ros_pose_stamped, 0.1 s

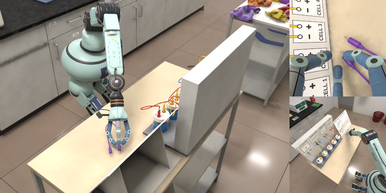R 488 -584 44, 41 -60 -69, -38 57 -73, 24, tips 0 -21 147, 18 10 146, -17 10 146. Base. Camera 994 -1332 984, -36 70 -61, 88 48 2
pose: {position: {x: 0.4880, y: -0.5844, z: 0.0438}, orientation: {x: -0.269, y: 0.878, z: -0.378, w: 0.117}}
gripper: {position: 0.0244}
thumb: {thumb_x: 0.0000, thumb_y: -0.0205, thumb_z: 0.1466}
index: {index_x: 0.0175, index_y: 0.0098, index_z: 0.1461}
middle: {middle_x: -0.0171, middle_y: 0.0102, middle_z: 0.1463}
base: {forward: 0.0000, left: 0.0000, turn_left: 0.000}

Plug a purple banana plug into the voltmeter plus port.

pose: {position: {x: 0.4874, y: -0.5828, z: 0.0413}, orientation: {x: -0.256, y: 0.882, z: -0.380, w: 0.111}}
gripper: {position: 0.0248}
thumb: {thumb_x: 0.0000, thumb_y: -0.0208, thumb_z: 0.1461}
index: {index_x: 0.0179, index_y: 0.0099, index_z: 0.1463}
middle: {middle_x: -0.0179, middle_y: 0.0103, middle_z: 0.1462}
